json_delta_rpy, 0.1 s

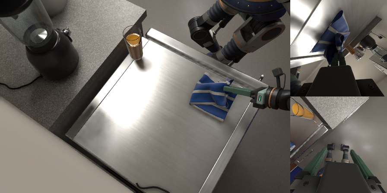R 410 16 256, 0 0 -100, 0 -100 0, 80. L 262 491 68, 66 -59 -47, 72 31 62, 3. Camera 550 845 941, 0 -41 -91, -98 19 -9

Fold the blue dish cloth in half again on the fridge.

{"left": {"position": {"x": -0.4, "y": -1.9, "z": -0.5}, "rotation": {"roll": -0.3, "pitch": 0.2, "yaw": 0.5}, "grip": 0.01}}
